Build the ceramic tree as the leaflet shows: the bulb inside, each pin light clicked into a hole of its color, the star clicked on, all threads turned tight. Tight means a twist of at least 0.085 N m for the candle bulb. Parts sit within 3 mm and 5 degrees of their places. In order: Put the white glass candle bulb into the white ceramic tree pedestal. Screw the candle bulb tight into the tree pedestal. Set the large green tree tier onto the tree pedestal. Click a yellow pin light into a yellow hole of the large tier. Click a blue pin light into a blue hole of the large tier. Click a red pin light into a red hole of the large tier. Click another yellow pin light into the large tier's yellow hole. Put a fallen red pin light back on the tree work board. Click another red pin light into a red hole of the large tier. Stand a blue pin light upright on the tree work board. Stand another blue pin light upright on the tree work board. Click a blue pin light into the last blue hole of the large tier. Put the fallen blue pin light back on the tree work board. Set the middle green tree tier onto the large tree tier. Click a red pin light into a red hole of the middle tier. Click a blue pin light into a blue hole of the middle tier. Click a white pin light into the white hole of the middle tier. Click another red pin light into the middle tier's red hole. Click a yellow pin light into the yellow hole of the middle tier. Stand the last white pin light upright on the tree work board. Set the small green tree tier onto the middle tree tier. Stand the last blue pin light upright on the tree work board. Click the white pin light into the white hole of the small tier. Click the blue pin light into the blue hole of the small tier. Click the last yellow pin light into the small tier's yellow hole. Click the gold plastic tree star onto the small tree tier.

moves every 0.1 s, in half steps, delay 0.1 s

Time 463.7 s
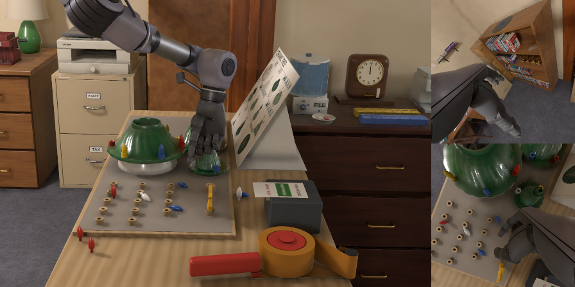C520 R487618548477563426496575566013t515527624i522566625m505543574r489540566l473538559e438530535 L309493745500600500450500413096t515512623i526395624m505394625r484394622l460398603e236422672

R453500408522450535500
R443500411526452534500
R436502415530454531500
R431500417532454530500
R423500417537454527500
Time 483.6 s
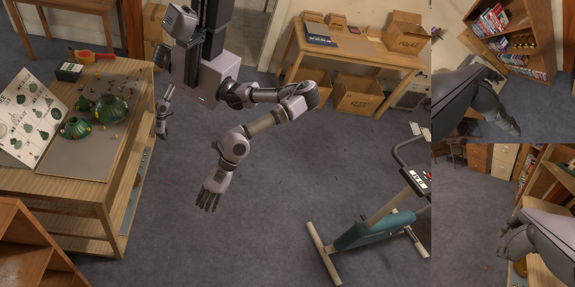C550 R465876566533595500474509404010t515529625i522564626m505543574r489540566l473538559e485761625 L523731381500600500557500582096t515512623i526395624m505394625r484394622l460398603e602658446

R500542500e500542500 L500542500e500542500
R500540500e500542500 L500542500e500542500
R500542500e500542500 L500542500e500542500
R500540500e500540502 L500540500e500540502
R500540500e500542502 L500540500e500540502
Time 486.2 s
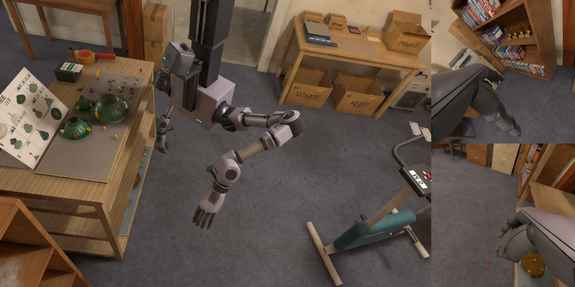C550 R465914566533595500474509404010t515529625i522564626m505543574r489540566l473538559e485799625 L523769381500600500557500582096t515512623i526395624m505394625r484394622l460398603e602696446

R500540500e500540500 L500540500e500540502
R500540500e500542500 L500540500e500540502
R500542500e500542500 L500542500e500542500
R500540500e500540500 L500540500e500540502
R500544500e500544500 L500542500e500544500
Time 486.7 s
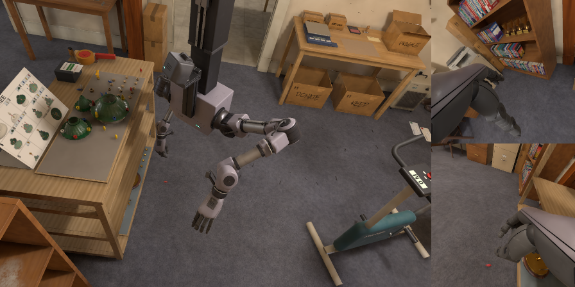C550 R465925566533595500474509404010t515529625i522564626m505543574r489540566l473538559e485810625 L523780381500600500557500582096t515512623i526395624m505394625r484394622l460398603e602707446

R500546500e500544500 L500544500e500546500
R500544500e500544500 L500544500e500544500
R500542500e500542500 L500544500e500544500
R500542500e500542500 L500542500e500542500
R500542500e500542500 L500542500e500542500
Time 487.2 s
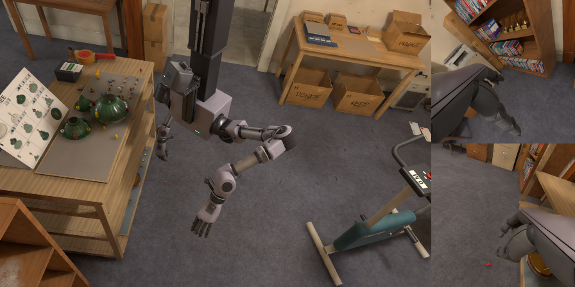C550 R465936566533595500474509404010t515529625i522564626m505543574r489540566l473538559e485822625 L523792381500600500557500582096t515512623i526395624m505394625r484394622l460398603e602719446

R500540500e500542500 L500540500e500540500
R500540500e500540500 L500542500e500542500
R500540500e500540500 L500540500e500540500
R500542500e500542500 L500542500e500542500
R500542500e500542500 L500540500e500540502
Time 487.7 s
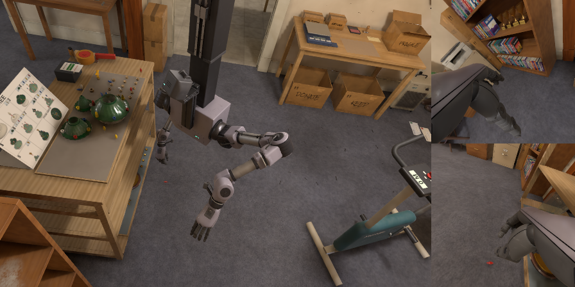C550 R465948566533595500474509404010t515529625i522564626m505543574r489540566l473538559e485835625 L523804381500600500557500582096t515512623i526395624m505394625r484394622l460398603e602732446

R500544500e500544500 L500544500e500544500
R500544500e500544500 L500544500e500544500
R500542500e500544502 L500544500e500544500
R500544500e500544500 L500544500e500544500
R500546500e498546500 L500546500e500546498
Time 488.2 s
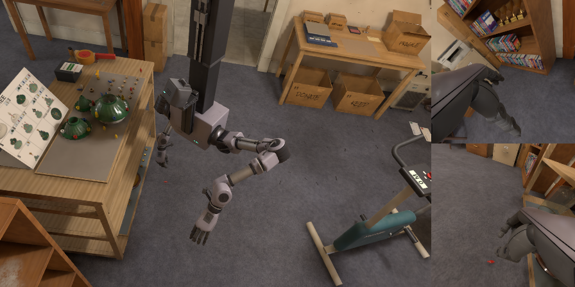C550 R465959566533595500474509404010t515529625i522564626m505543574r489540566l473538559e485846625 L523815381500600500557500582096t515512623i526395624m505394625r484394622l460398603e602743446

R500544500e500544500 L500544500e500544500
R500542500e500542500 L500542500e500542500
R500544500e500542500 L500542500e500542500
R500544500e500544500 L500544500e500544500
R500542500e500542502 L500542500e500542502
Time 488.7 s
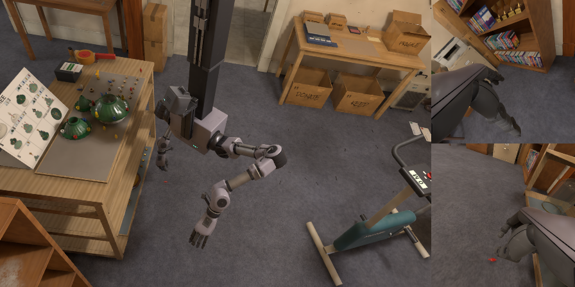C550 R465970566533595500474509404010t515529625i522564626m505543574r489540566l473538559e485855625 L523825381500600500557500582096t515512623i526395624m505394625r484394622l460398603e602752446

R500542500e500542502 L500542500e500544500
R500544500e500544500 L500544500e500544500
R500544500e500544500 L500544500e500542500
R500544500e500544500 L500544500e500542500
R500542500e500542502 L500542500e500542500
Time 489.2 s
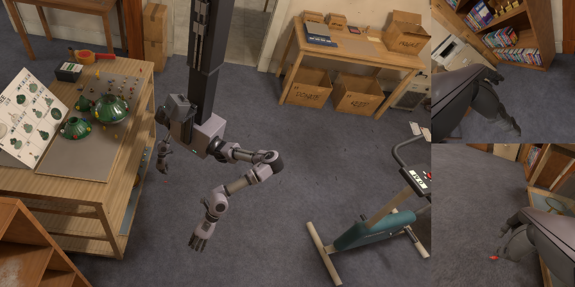C550 R465981566533595500474509404010t515529625i522564626m505543574r489540566l473538559e485867625 L523837381500600500557500582096t515512623i526395624m505394625r484394622l460398603e602763446

R500542500e500542500 L500544500e500544500
R500542500e500542502 L500542500e500542500
R500538500e501540502 L500538500e497538503
R500530500e501534506 L500530500e494530509
R500524500e501526504 L500522500e497524505
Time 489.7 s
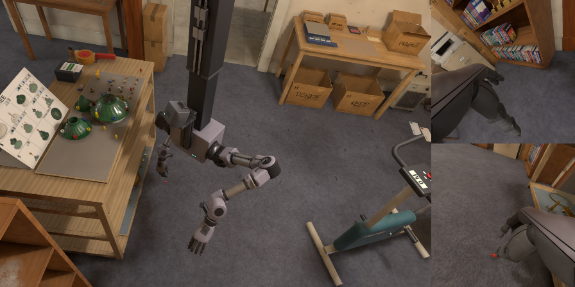C550 R465992566532595500474509404010t515529625i522564626m505543574r489540566l473538559e485879625 L523848381500600500557500582096t515512623i526395624m505394625r484394622l460398603e602776447

R500518500e500518502 L500516500e500518502
R500510500 L500510500
hold
hold
hold
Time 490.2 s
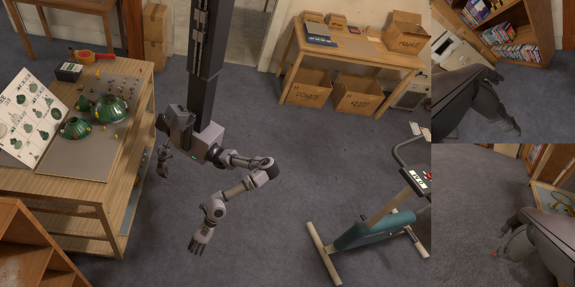C550 R465994566533595500474509404010t515529625i522564626m505543574r489540566l473538559e485881626 L523850381500600500557500582096t515512623i526395624m505394625r484394622l460398603e602778447

R496522501500498500500
R489546502500496500500
R484566500500494500500
R482572500500494500500
R488566499500496500500
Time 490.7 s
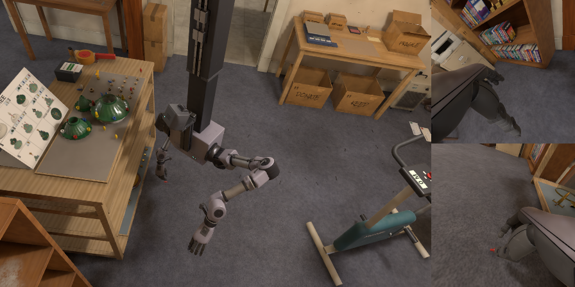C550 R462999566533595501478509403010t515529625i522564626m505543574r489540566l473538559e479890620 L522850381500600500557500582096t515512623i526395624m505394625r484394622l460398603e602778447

R498550501 L500500500
R503528503
hold
hold
hold
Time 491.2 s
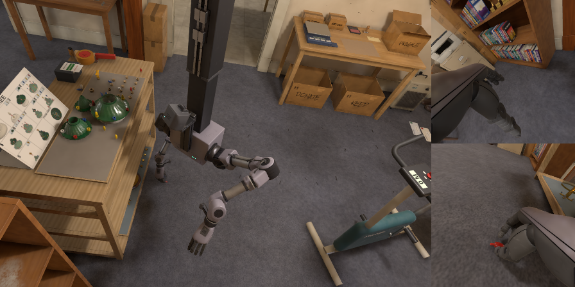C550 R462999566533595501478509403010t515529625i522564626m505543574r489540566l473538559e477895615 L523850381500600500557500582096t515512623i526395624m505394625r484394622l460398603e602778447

hold
hold
hold
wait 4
R502510499500496500500
R503520497500494500500
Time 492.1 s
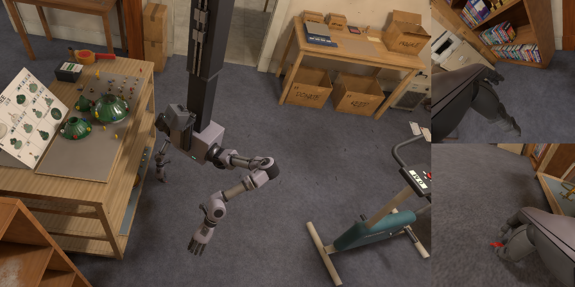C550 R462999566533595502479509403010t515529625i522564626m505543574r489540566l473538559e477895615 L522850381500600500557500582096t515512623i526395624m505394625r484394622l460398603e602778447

R501522496500494500500
R500518498
R502514500
R501512502
hold
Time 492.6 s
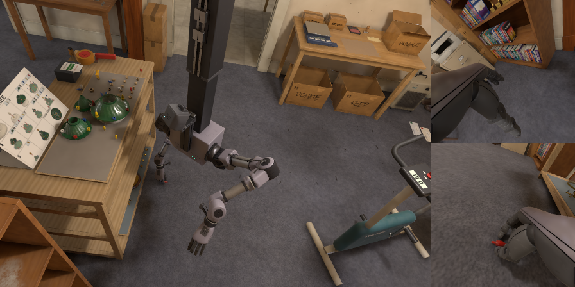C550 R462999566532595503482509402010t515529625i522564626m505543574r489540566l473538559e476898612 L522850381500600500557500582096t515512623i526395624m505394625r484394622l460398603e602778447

hold
hold
Rt500505500i500498501
Rt501506500i500497501
Rt500506500i499496500
R501506504t500506500i499494500
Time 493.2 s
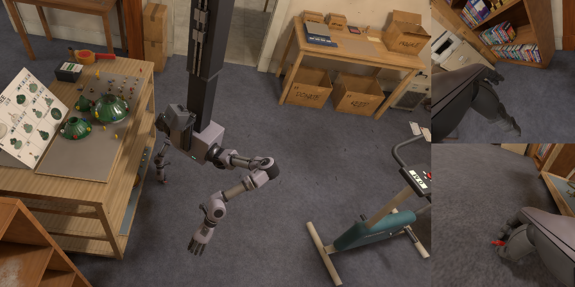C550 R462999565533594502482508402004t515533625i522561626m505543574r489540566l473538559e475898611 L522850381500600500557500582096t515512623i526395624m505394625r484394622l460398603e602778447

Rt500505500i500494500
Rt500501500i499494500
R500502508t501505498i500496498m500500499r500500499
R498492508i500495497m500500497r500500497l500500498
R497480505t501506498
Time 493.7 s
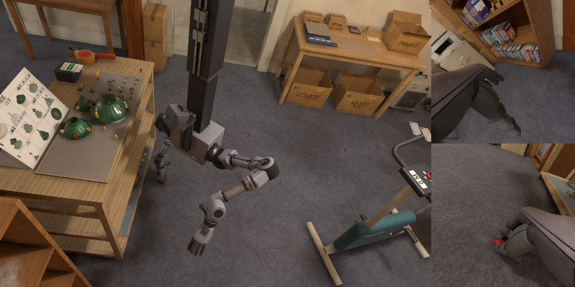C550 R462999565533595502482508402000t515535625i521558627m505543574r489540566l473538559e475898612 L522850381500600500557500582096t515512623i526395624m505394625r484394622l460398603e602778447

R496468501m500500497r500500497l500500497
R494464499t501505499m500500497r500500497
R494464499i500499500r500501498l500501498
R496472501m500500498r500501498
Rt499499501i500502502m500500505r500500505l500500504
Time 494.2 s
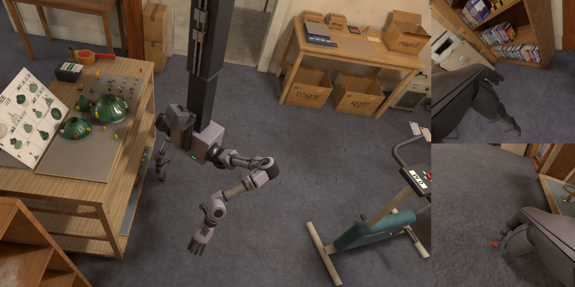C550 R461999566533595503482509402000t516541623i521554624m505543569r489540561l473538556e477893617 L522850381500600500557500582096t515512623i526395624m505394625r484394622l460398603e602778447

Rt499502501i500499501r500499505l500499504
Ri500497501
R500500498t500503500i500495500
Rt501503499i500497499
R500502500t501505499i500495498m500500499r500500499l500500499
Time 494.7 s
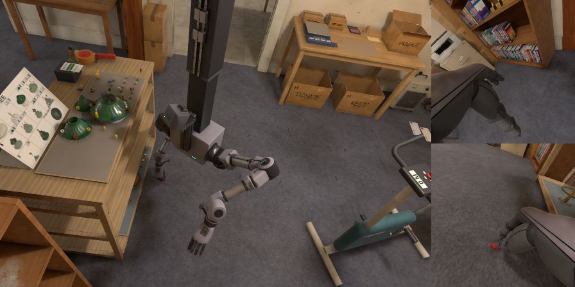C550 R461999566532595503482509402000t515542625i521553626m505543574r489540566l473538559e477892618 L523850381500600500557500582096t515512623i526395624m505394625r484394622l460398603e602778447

R500508500496500499500t501501499i500500499
R500516498492502500500t500492500i500507500l500499500
R499522496490502500500t500487500i501511500m500500501r500500501l500500501
R501522496492502500500t500487500i501511500
R501520496494502499500
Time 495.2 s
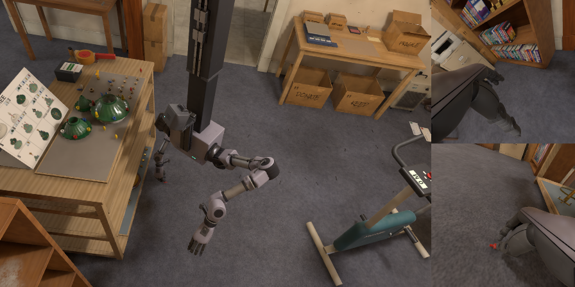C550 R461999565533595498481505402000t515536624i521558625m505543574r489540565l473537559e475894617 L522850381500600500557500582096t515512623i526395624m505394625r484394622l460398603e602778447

R502518499496502499500
R502512499
hold
hold
hold
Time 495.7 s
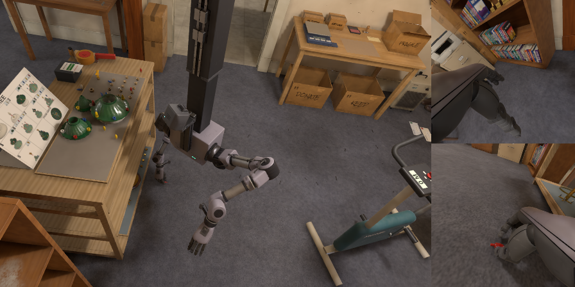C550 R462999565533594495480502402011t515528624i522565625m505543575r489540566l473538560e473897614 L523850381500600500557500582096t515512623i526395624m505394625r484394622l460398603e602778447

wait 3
R500504502
R500508502
R500510502
R502510500
R502510500
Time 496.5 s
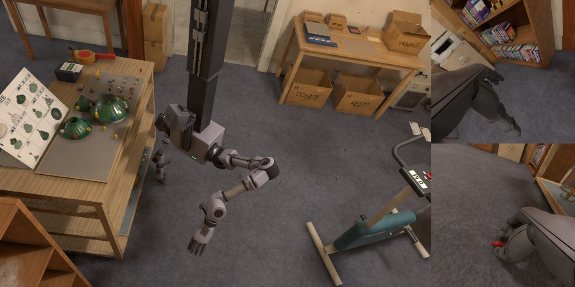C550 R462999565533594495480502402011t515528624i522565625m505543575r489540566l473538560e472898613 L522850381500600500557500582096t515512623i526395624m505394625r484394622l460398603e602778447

R502510500
hold
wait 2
Rt499500500i500499500
Rt499504500i499495500
hold
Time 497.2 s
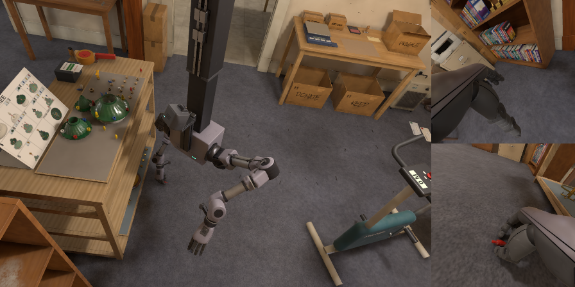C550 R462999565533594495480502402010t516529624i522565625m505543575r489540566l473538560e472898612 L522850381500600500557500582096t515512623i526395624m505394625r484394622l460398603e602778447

Ri500495500
Rt500504500i500495500
Rt500504500i500495500
Rt500504500i500495500
Rt499506500i499495500
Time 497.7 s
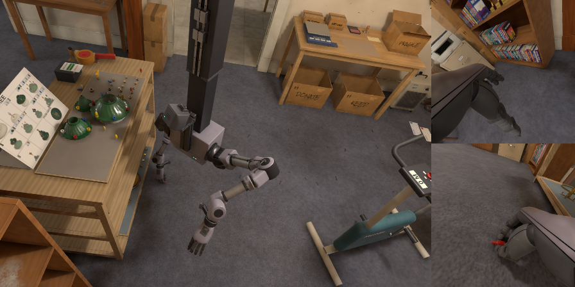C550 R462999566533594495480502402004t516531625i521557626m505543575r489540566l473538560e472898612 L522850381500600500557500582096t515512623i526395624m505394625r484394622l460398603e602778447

Ri500499500
Rt500506498i500496498m500500499r500500499l500500499
Rt500508497i499494497m500500497r500500497l500500497
hold
Rt500509498i499493498m500500497r500500497
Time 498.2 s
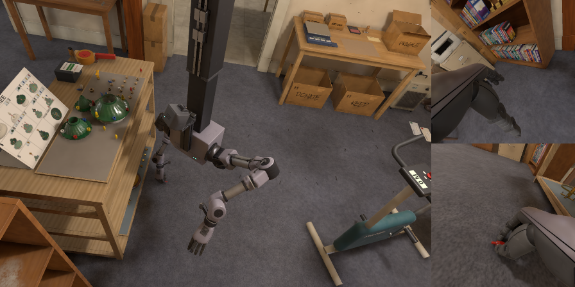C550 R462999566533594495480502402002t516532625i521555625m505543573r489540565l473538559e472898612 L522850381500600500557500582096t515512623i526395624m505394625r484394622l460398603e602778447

R499502494m500500497r500500497l500500498
R498494493m500500497l500500498
R495484495
R494472499t501507498m500500497r500501498l500501498
R495464503i500494498l500501499
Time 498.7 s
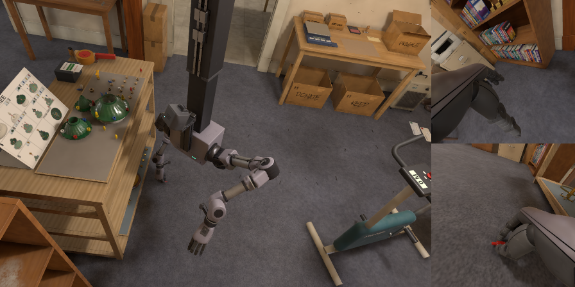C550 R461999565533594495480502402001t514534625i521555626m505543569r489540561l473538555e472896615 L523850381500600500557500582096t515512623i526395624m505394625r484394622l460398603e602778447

R495464503m500500499r500501499
R494468499t502506499
R497480497m500500501r500500501
hold
hold
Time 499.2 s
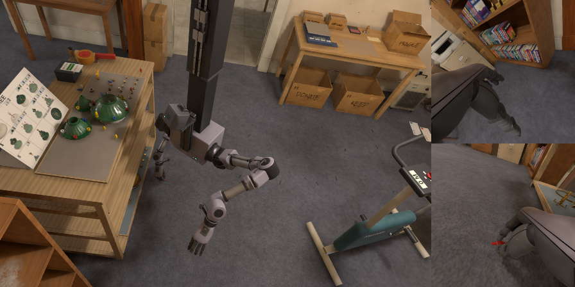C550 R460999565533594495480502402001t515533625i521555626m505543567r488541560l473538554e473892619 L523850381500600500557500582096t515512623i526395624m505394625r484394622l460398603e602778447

hold
R504494499
R509488498
R513484499
R515484499
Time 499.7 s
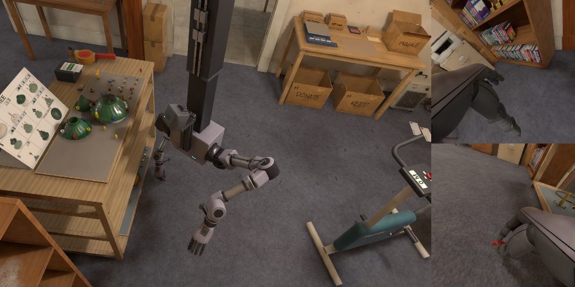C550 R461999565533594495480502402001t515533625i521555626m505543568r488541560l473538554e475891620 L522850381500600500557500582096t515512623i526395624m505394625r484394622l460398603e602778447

R515484499
R511486498
R506492499
R502496500
Rt503507498l500500501
